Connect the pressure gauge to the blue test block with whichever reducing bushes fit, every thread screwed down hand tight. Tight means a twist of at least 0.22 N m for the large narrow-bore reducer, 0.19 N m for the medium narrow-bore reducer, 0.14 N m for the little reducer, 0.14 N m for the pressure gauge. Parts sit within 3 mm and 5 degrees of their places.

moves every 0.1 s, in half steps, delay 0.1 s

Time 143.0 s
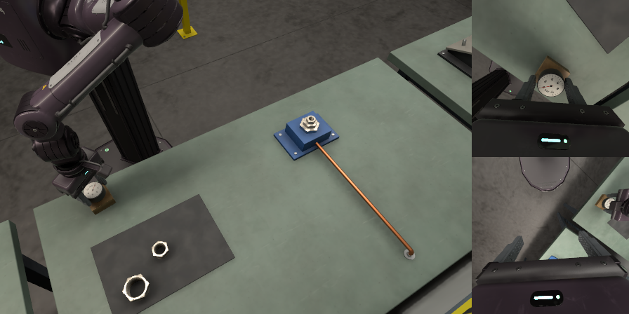C556 R340615367500600500594500466110e288549423 L408688346500600500461500408056e463578376

L499498503500500500490
L499498503500500500490
L499498503499500498490
hold
L499498503500500500500
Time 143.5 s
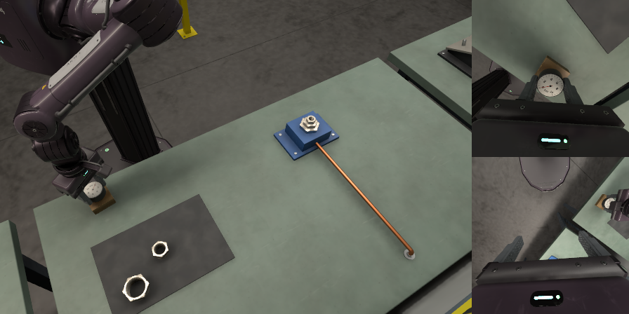C556 R340615367500600500594500466110e288549423 L408688346500600500461500408048e463577375

hold
hold
L499476503
L499452503500498500500
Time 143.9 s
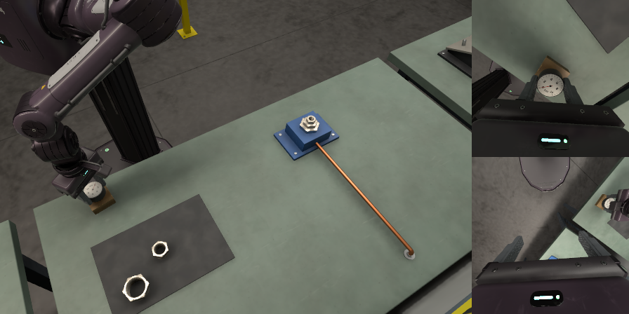C556 R340615367500600500594500466110e288549423 L408688346500600500461500408048e463577375

L507430506500484500500
L516416509500472500500
L534420515500466500500
L552434523501466497500e542512557
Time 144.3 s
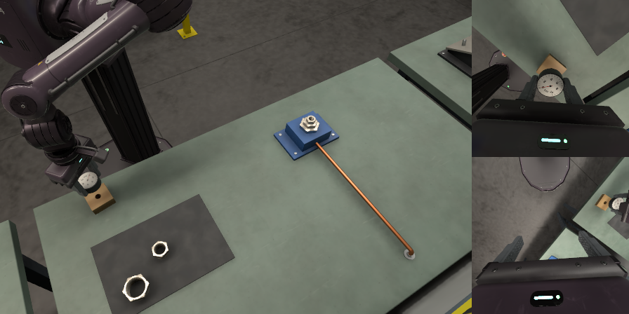C556 R340615367500600500594500466110e288549423 L409676346500600500469499405048e468575384

L564454526501468497500e537502567
L569472529502470499500e523480579
L577482532500470500500e509464593
L590490538499468498500e505468601
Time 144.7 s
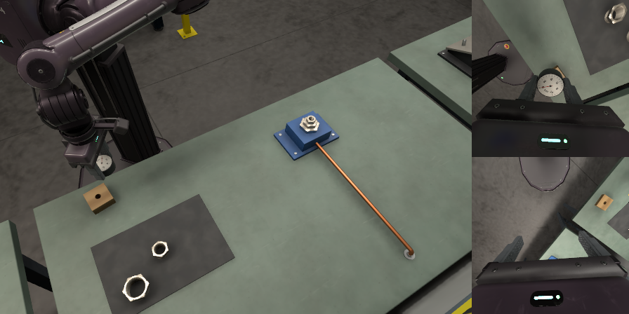C556 R340615367500600500594500466110e288549422 L421664350500600500494500400048e476576400

L598496541499466498500e501478601
L600498540500464500500e494484595
L600498540502464499500e494494584
L600498540501466497500e490496573
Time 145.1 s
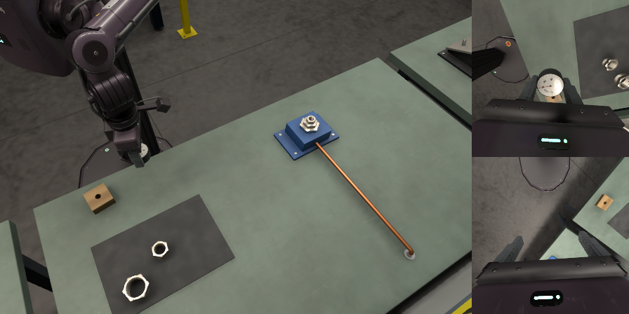C556 R340614367500600500594500466110e288549422 L444662359499600499523500403048e477570424

L600498540501466497500
L598496541500464500500
L597496539499466498500e490504545
L599498538499466498500e501518536
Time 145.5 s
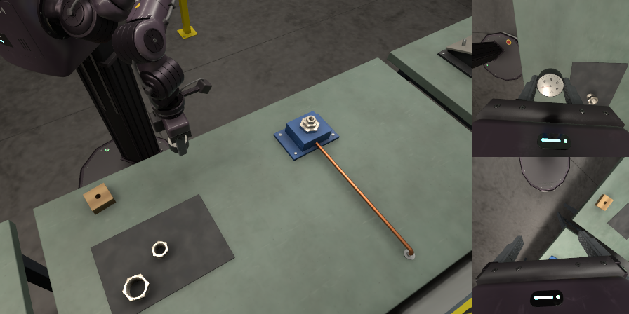C556 R340615367500600500594500466110e288549422 L467662368499600500548500412048e473569439

L599498538500464500500e499512526
L600498540502464499500e495502515
L600498540501466497500
L597496539499466498500
